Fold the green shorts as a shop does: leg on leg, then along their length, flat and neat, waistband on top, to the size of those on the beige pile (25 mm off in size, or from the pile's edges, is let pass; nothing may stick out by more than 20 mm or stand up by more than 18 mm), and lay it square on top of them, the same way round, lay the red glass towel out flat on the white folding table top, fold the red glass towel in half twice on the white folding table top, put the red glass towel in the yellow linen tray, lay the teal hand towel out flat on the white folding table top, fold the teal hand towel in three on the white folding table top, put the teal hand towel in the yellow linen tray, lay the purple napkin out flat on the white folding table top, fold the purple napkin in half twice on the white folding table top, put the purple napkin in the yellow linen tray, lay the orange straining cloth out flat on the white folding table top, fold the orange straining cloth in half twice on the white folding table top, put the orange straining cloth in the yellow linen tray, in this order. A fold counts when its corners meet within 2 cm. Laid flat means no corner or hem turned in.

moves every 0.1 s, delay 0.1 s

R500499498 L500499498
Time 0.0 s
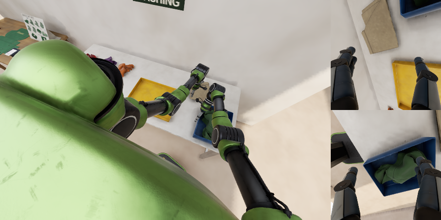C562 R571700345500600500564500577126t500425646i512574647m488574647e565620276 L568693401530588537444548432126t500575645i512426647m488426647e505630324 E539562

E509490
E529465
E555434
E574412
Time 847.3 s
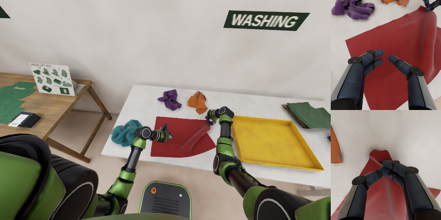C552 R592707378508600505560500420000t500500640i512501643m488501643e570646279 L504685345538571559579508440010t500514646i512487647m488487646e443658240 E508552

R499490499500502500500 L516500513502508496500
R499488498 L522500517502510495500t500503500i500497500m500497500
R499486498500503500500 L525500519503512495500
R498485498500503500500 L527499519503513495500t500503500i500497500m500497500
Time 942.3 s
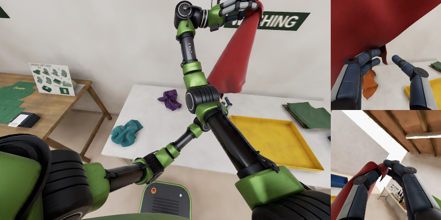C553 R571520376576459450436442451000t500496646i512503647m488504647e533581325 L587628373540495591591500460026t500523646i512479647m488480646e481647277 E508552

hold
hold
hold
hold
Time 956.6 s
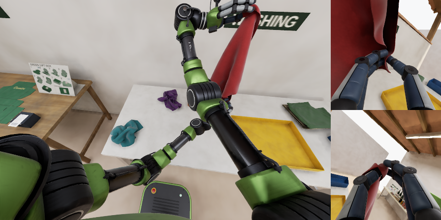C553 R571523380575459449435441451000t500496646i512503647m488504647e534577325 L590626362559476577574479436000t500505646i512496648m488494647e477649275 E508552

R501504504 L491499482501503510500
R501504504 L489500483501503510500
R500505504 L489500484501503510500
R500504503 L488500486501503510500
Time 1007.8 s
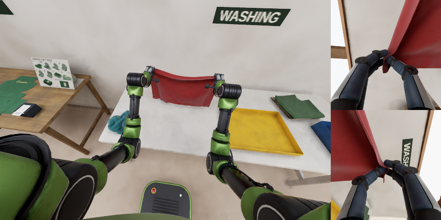C552 R578612401513503599500400503000t500493646i512504646m488504648e561648280 L474613420525503597499600497000t500504646i512497648m488494647e451646298 E508552

hold
hold
R501499499 L499499498
L498499499
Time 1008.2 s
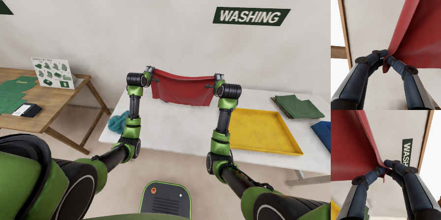C552 R578612401513503599500400503000t500493646i512504646m488504648e561648280 L474613420525503597499600497000t500504646i512497648m488494647e451646298 E508552

R502499498 L497499499
R503500498 L496499500
R504500498 L495499500
R504500498 L495499500
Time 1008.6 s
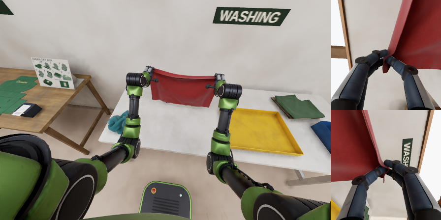C552 R579612401513503599500400503000t500493646i512504646m488504648e562648280 L473613421525503597499600497000t500504646i512497648m488494647e451646298 E508552

R503499498 L495499499
R503499498 L496499499
R504499498 L495499500
R499499499 L500499499
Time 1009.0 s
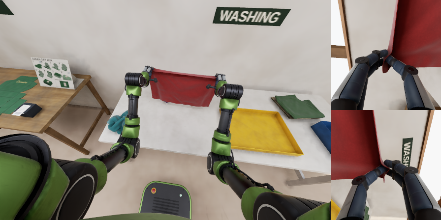C552 R580613401513503599501400503000t500493646i512504646m488504648e562648280 L471613421525503597499600497000t500504646i512497648m488494647e450646298 E508552

R498499499
hold
hold
hold
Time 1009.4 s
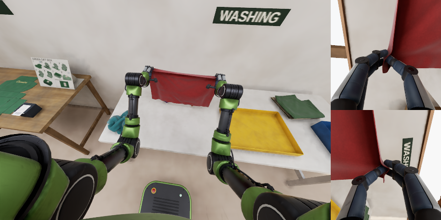C552 R580613401513503599501400503000t500493646i512504646m488504648e562648280 L472613421525503597499600497000t500504646i512497648m488494647e450646298 E508552

hold
hold
hold
hold
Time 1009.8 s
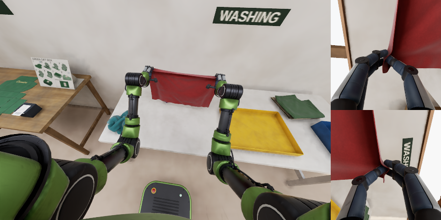C552 R580613401513503599500400503000t500493646i512504646m488504648e562648280 L472613421525503597499600497000t500504646i512497648m488494647e450646298 E508552

hold
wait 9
R500499500
R500502504500501500500 L500502502
R499505509499501500500 L499505505499499500500
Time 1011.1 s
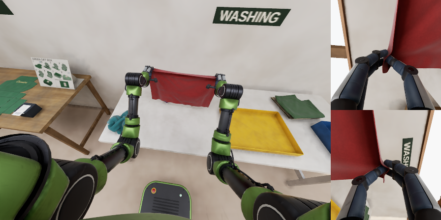C552 R580613401513503599500400503000t500493646i512504646m488504648e562648280 L472613421525503597499600497000t500504646i512497648m488494647e450646298 E508552

R499511515 L498510509
R498516520498502500500 L498515511498498501500
R497520522498502501500 L497519511498498501500
R497523520497502501500 L497522509498497501500
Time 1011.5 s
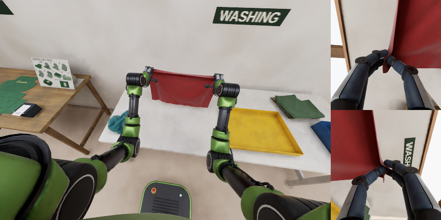C552 R579616406514504599501400504000t500493646i512504646m488504648e562647282 L471616424524505597499600495000t500504646i512497648m488494647e450645299 E508552

R497526515497503500500 L496525506497497501500
R497528508497503500500 L497528502497497501500
R497528498497502501500 L497528494497498501500
R498527489496501501500 L498526487497499501500
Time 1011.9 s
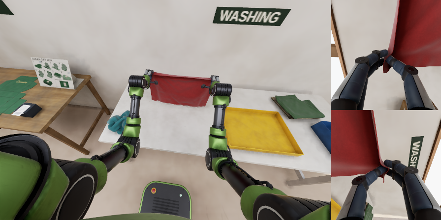C552 R581623413519508598501400508000t500493646i512504646m488504648e561644285 L473623430522508597498600492000t500504646i512497648m488494647e452644302 E508552

R497524481496500501500 L497523480496499501500
R497522476496500500500 L497521475496499501500
R496521474497500501500 L496520473496500501500
R496520474497500501500 L496520473496500501500
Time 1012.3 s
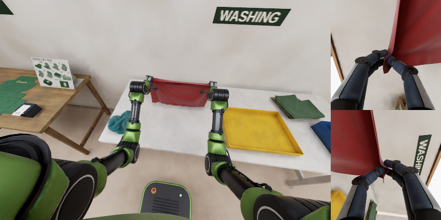C552 R580633408520513597503401512000t500493646i512504646m488504648e560648280 L472632424521513597497599488000t500504646i512497648m488494647e451648296 E508552

R496519473496500501500 L496520473496500500500
R496518472496500500500 L496519473496500500500
R496518472496500500500 L496518473496500501500
R496518472496500501500 L496518472496500501500
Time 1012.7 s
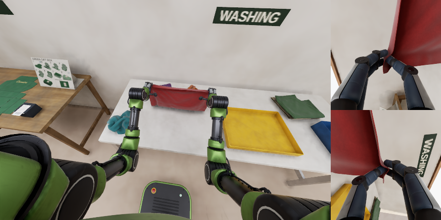C552 R576642398518517597503401517000t500493646i512504646m488504648e558653270 L468641412519518597496598483000t500504646i512497648m488494647e449653284 E508552

R496518472496500501500 L497518472496500501500
R497518472496500501500 L497518472496500501500
R497519473496500501500 L497519473496500501500
R497520474496500501500 L497521474496500501500
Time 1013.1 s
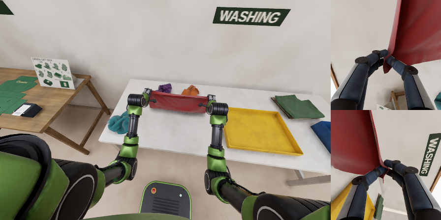C552 R575648389518522596504402522000t500493646i512504646m488504648e558657261 L467648403519523596495597478000t500504646i512497648m488494647e448657276 E508552

R497521474495500501500 L497521475496500501500
R496521475495500501500 L497522476496500501500
R496521475496500501500 L497521476496500501500
R496522475496500501500 L497522475496500501500
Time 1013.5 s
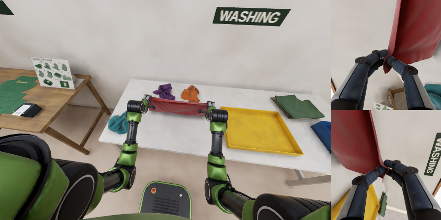C552 R574656380518528595505404527000t500493646i512504646m488504648e557659253 L466656394519528594494596473000t500504646i512497648m488494647e447659267 E508552

R496522475496500501500 L496522475496500501500
R496521476496500500500 L496522475496500501500
R497521476496500500500 L496521475496500501500
R497522476495500501500 L496521475495500501500
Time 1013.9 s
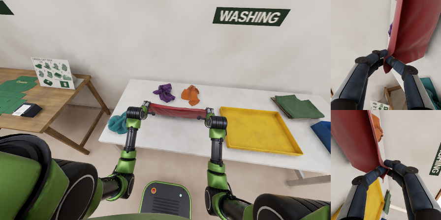C552 R573664371517532593506405532000t500493646i512504646m488504648e556660245 L465664386518532593493595468000t500504646i512497648m488494647e446660259 E508552

R497522476495500501500 L496521475495500501500
R497522476495500501500 L496521475495500501500
R497522475495500501500 L496522475495500501500
R497522475495500501500 L496522476495500501500
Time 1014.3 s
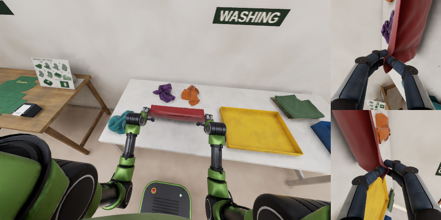C552 R572672363517538591507407537000t500493646i512504646m488504648e555661237 L464672377518538591492593463000t500504646i512497648m488494647e446661251 E508552

R496521475495500501500 L497522476495500501500
R496522476495500501500 L497522477495500501500
R496522476495500501500 L497522476495500501500
R497522476495500501500 L496522476495500501500
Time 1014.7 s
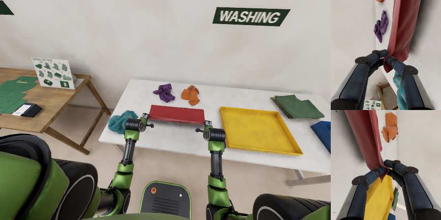C552 R570680355516544589508410543000t500493646i512504646m488504648e554661230 L463680369518544588491590457000t500504646i512497648m488494647e445661244 E508552

R497522475495500501500 L496522476495500501500
R497522475495500501500 L496522476495500501500
R497522475495500501500 L497522475495500501500
R497522475494500501500 L497522474494500501500
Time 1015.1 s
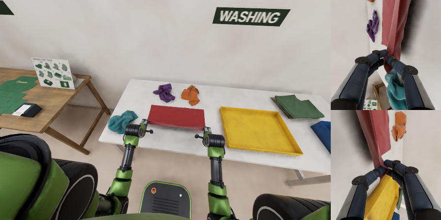C552 R569688347516549586509413548000t500493646i512504646m488504648e553660223 L461688361517549586490587452000t500504646i512497648m488494647e444660237 E508552

R497522475494500501500 L497522475494500502500
R496522475494500501500 L496522476494500502500
R496522476495500501500 L496522476495500501500
R496522475495500501500 L496521475495500501500
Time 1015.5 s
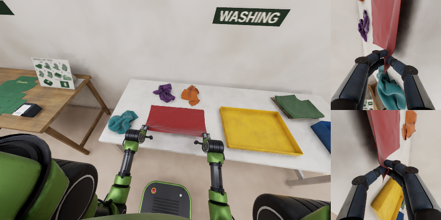C552 R568696338515555582510416554000t500493646i512504646m488504648e553659216 L460696353516555582489583446000t500504646i512497648m488494647e443659231 E508552

R496522475495500501500 L497521475495500501500
R496521475494500501500 L497521475494500501500
R496521475493500501500 L497521475493500502500
R497520476493500502500 L497520475493500502500
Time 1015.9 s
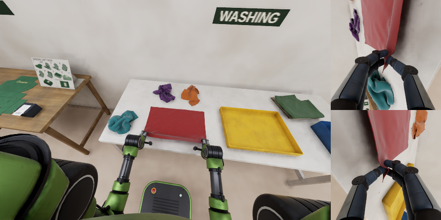C552 R567704330515560579511420559000t500493646i512504646m488504648e552658211 L459704344516560578488580441000t500504646i512497648m488494647e442658225 E508552

R497516479494500502500 L497516479494500501500
R498512483495500501500 L498513484495500501500
R499507490 L498507491
hold
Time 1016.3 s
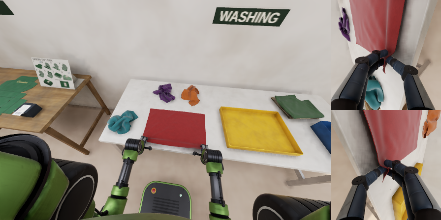C552 R566711322513566574512425565000t500493646i512504646m488504648e552657207 L458710337515566573487575435000t500504646i512497648m488494647e442657221 E508552

L500501498
R500500499
hold
hold
R500498500t500514493 L500498500i500512494m500511495
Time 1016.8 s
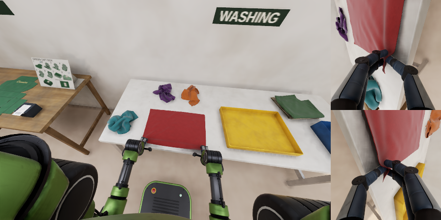C552 R566712321513567573512426566000t500493646i512504646m488504648e552657206 L458711336514567573486574434000t500504646i512497648m488494647e442657221 E508552

R500497502t500510495i500494497m500491495 L500497502t500489494i500509495m500509496
R501495504t500498498i500505499m500504498 L500495504t500503498i500496498m500498498
R501494505t500498500i500504500m500504499 L501493506t500503499i500498499m500500499
R501493505t500488500i500513500m500513499 L501492506t500512500i500488500m500491500
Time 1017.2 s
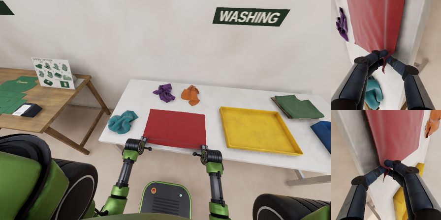C552 R566711322513567573512426566000t500493645i512506646m488506647e552657207 L458710337514567573486574434000t500505645i512495646m488493646e442657222 E508552

R501493505t500493501i500507501m500508500 L501492506t500508501i500493501m500495501
R501494505t500488500i500512500m500512500 L501493505t500514500i500486500m500488500
Rt500488500i500512500m500512500 L501495504t500514500i500485500m500486500
R500497502 Li500488500
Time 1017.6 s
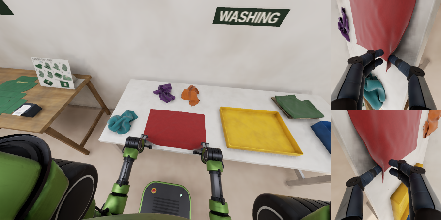C552 R566709324513567573512426566017t500482645i512516646m488516646e552657209 L459708339514567573486574434015t500517645i512485647m488485647e442658224 E508552

Lm500492500
Lt500502500
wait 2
R499500496i500501500m500501500 L499500497t500501500i500499500m500499500
R499501493t500498500i500502500m500502500 L499501493t500502500i500498500m500498500
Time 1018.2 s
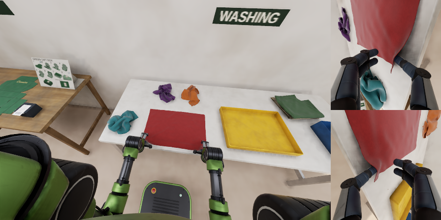C552 R566708324513567573512426566034t500474645i512525646m488525646e552658210 L459708339514567573486574434034t500526645i512475647m488475647e442658224 E508552

R498501489 L498502489
R498501485t500496500i500504500m500504500 L498502485t500503500i500496500m500497500
R498501483i500503500 L498502483
R498500483t500496500i500504500m500505500 L498501483t500504500i500496500m500496500
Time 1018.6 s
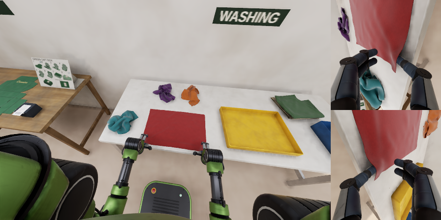C552 R566708321513567573512426566038t500471645i512527646m488527646e552657206 L458708336514567573486574434038t500528646i512473647m488473647e442657221 E508552

R498500483t500497500i500503500 L498500482t500504500i500497500m500496500
R498499484t500496500i500504500m500504500 L498499483i500497500
R498499486 L498499485t500503500i500497500m500497500
R498499489 L498499489
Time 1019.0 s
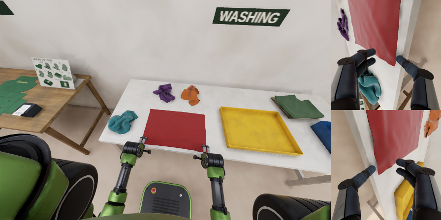C552 R565709316513567573512426566047t500467645i512531646m488531646e551655201 L458709330514567573486574434046t500532646i512469647m488469647e441655216 E508552

hold
hold
hold
hold
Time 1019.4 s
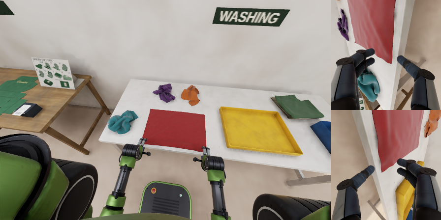C552 R565708313513567573512426566050t500466645i512533646m488533646e551654198 L457708328514567573486574434050t500534645i512467647m488467647e441654213 E508552

hold
hold
hold
R500500500 L500500500
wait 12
R500502498502500500500t500499500i500501500m500502500 L499502498501499500500t500501500i500498500m500498500
R501505496503499500500t500496500i500504500m500504500 L498505496503498499500t500504500i500496500m500496500
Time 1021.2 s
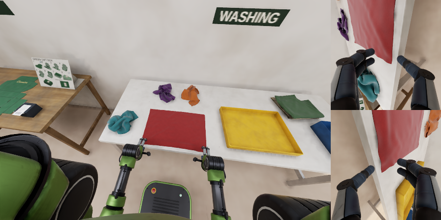C552 R565709313513567573512426566050t500466645i512533646m488533646e551654198 L457708328514567573486574434050t500534645i512467647m488467647e441654213 E508552

R502509494505499499500 L497509493505497499500m500496500
R503512493507498499500t500496500i500504500m500504500 L496511492507497498500i500497500
R503514494509497499500t500495500i500505500m500505500 L496514493509496498500t500505500i500495500m500495500
R503515495510497498500 L496516494510496498500t500504500m500496500
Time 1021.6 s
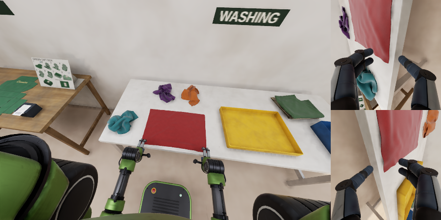C552 R565711312513563576511422562057t500462645i512536646m488536646e550652195 L456711326513563576489577438056t500537645i512464647m488464647e440652209 E508552

R502516498509497498500t500496500i500505500m500505500 L498517497509496499500t500505500i500495500m500495500
R502516500507498499500t500497500 L499516501507497499500
R502515505506499499500 L501514506506499499500t500503500i500497500m500497500
R502513509 L501513509504500499500
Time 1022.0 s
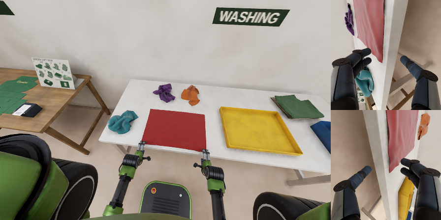C552 R566716311511554583508416554066t500458645i512541646m488541646e547650192 L455716325510555583493584446066t500542645i512459647m488459647e439650206 E508552

R502512512503500499500 L502513511503500500500t500501500
R501511512503500500500 L502512512503500500500
R501510509 L501511509
R500508506 L500508507
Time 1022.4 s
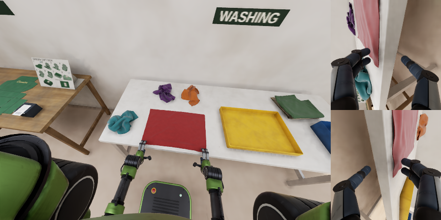C552 R567721314511550586507414550068t500457645i512542646m488542646e548652195 L456721329510551586493586450069t500544645i512458647m488458647e439652208 E508552

R500505503 L500505503
hold
L500501500
hold
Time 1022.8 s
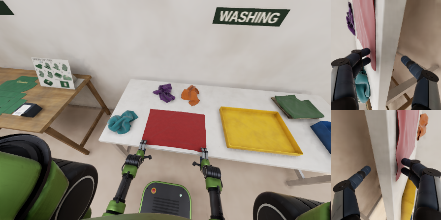C552 R567723316511550586507413549068t500457645i512542646m488542646e548653196 L456723330511550586493587451069t500544645i512457647m488458647e440652210 E508552

hold
R500501500
L500501500
R500502500
R500503499 L500502499
R500503499
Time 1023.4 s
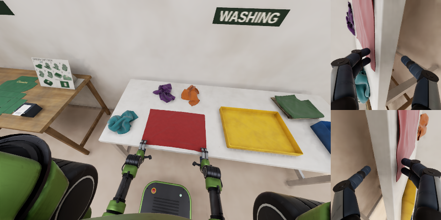C552 R567723316511550586507413549068t500457645i512542646m488542646e548653196 L456724331511550586493587451069t500544645i512457647m488458647e440653210 E508552

R501502500 L500502499
hold
R500501500
hold
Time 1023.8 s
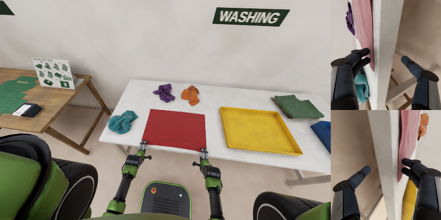C552 R567724316511549586507413549069t500457645i512543646m488543646e548653197 L456724330511550586493587451070t500544645i512457647m488457647e440653210 E508552

Rm500499501 Li500501499
Lm500501500
Ri500499501
R500502500m500498500 L500501500i500501500
R499503499m500497500 L501503499m500502500
R499503497499499499500i500498500 L501503496i500502500
R498503494i500497500m500496500 L500502493
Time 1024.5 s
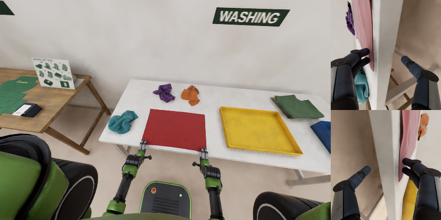C552 R567725316511549586507413549071t500457645i512544647m488545647e548653197 L456724330511550586494587451070t500544645i512456646m488456647e440653211 E508552

R498502491m500495500 L499502491499500500500
R498502489i500495500m500494500 L499501490m500504500
R499502489m500493500 L499501490i500505501m500505500
R499502489i500494499m500492499 L499501490m500506500
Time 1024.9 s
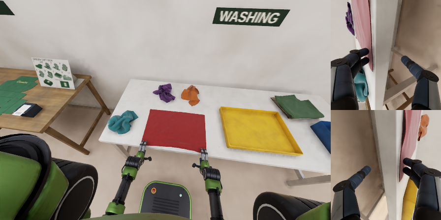C552 R566725314511550586506413549072t500457645i512546647m488546647e548652195 L456725328511550586494587451072t500544645i512455646m488455647e439652209 E508552

R499502489i500493499m500491499 L499501490
R498502489 L499502490i500506500m500506500
R498502489m500491500 L499502490m500507500
R498502489i500493500 L499502490i500507499m500507499
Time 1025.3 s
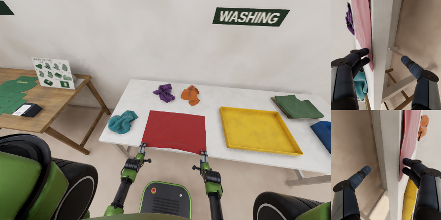C552 R566725311511549586506413549071t500457645i512544646m488545646e547650192 L456725325511550586494587451071t500544645i512455647m488455647e439650206 E508552

R499502489m500490500 L499502490
R499502489 L499502490i500507499m500508499
R499503491i500493500 L499502492i500507500
R499503493m500490500 L499502493i500507500
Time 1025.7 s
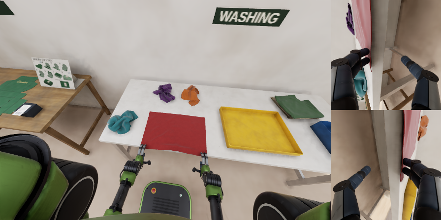C552 R566725307511549586506413549070t500457645i512543646m488544646e547649189 L455725322511550586494587451070t500544645i512456646m488456646e438649204 E508552

Li500507500
Li500507500m500507500
hold
Rm500490499 Li500507500m500507501
